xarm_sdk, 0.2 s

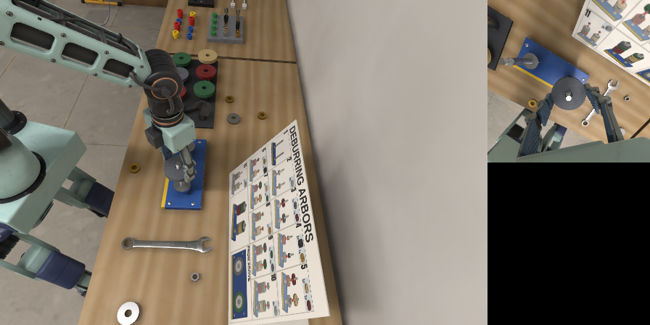R 399 132 151, 0 0 -100, 86 -51 0, 72. Base. Camera 600 -221 758, -6 56 -83, 97 23 9
arm.set_servo_cartesian([399.2, 132.1, 150.9, 179.9, -0.2, 59.6])
arm.set_gripper_position(446)
base.move(0.0, 0.0, 0.0)

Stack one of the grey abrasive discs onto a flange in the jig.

arm.set_servo_cartesian([398.5, 131.3, 116.6, 179.8, -0.2, 59.7])
arm.set_gripper_position(392)
